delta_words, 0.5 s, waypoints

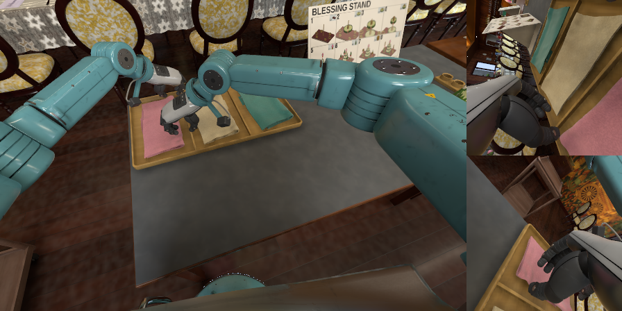R -141 415 381, -6 96 26, -99 -3 -14, 29, tips 15 25 124, 21 69 125, 4 68 125. L -205 414 543, -21 88 42, -89 0 -45, 29, tips 15 -25 124, 21 -68 125, 4 -69 125. Base. Head -8 55. Camera 509, 0 82 57, 100 0 0

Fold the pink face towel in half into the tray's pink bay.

R right 13 up 27 near 34 tipnear 5 cw 3 tipright 2 open 1i500500500m500500500 L left 4 up 26 near 36 tipnear 5 ccw 2 tipright 2 close 1t500501500i500500500m501500500
